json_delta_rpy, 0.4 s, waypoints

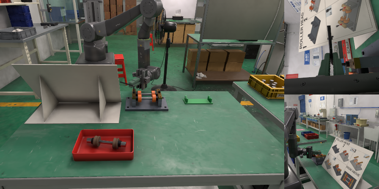R 469 215 112, 74 -67 1, 1 0 -100, 6. Base. Camera 1335 141 504, -88 13 -46, 14 99 2

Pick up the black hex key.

{"arm": {"position": {"x": 2.0, "y": -0.3, "z": -2.0}, "rotation": {"roll": -0.2, "pitch": 0.7, "yaw": 3.6}, "grip": 0.00}, "base": {"forward": 0.0, "left": -0.1, "turn_left": 0.0}}
